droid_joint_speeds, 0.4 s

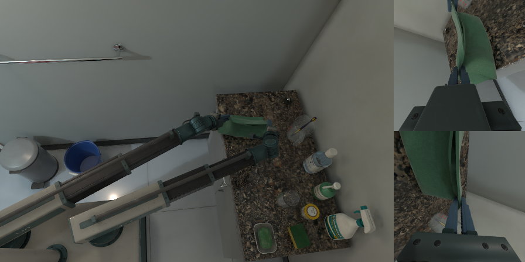R joints 72 165 165 49 -56 19, 456 -949 1002, 77 -34 -54, 54 -12 83, 6. L joints -65 211 209 -8 -33 -53, 504 -744 1001, 43 -72 -55, -64 18 -74, 6. Torso joints 644. Camera -75 -443 2075, 43 -12 -90, -11 -99 7

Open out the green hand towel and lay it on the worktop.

[0.07, -0.007, -0.007, 0.00, -0.09, -0.07, 0.94, -0.04, -0.013, -0.013, 0.11, -0.03, -0.02, 0.94, -0.002]
